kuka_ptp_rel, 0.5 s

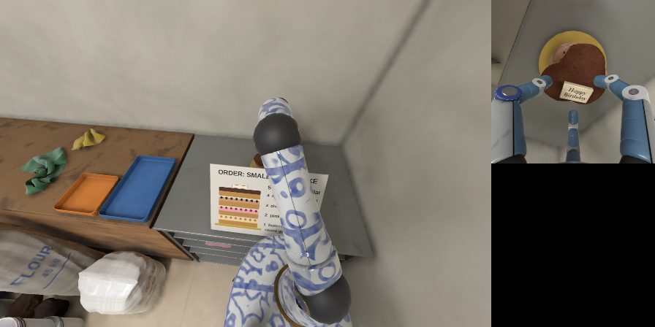R joints -34 44 -36 83 29 60 -14, 597 100 141, 4 1 -100, 99 10 4, 74, tips 0 -45 146, 39 22 146, -39 23 147. Torso joints 594. Base. Camera 16 159 753, 63 7 -77, 11 -99 0

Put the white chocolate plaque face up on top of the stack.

PTP_REL {A1 -0.12, A2 -1.45, A3 -0.46, A4 -0.65, A5 -0.98, A6 1.87, A7 0.51}
GRIP(74.5)
